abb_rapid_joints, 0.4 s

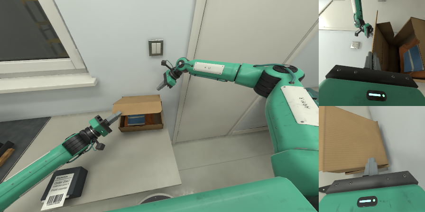R joints 98 36 -102 81 -54 50 -55, 716 -96 254, 15 65 -75, 99 -9 11, 0. L joints 18 57 -40 127 -165 -3 120, 527 135 247, 59 -79 13, 20 -1 -98, 3. Torso joints 629. Base. Camera 137 -12 645, 72 -11 -69, -15 -99 0
T_ROB_R: MoveAbsJ [98.0,36.3,-102.4,81.1,-54.3,50.5,-55.0], vmax, fine, tool0;
T_ROB_R: g_MoveTo 0.0;
T_ROB_L: MoveAbsJ [18.5,56.9,-39.6,126.6,-164.7,-2.6,120.5], vmax, fine, tool0;
T_ROB_L: g_MoveTo 2.5;
Set_torso [629.2];
Set_base [0.0,0.0,0.0];

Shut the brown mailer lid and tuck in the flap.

T_ROB_R: MoveAbsJ [94.3,36.0,-100.8,81.3,-53.0,47.6,-57.1], vmax, fine, tool0;
T_ROB_R: g_MoveTo 2.9;
T_ROB_L: MoveAbsJ [18.0,56.6,-39.2,126.4,-165.0,-3.1,120.1], vmax, fine, tool0;
T_ROB_L: g_MoveTo 3.3;
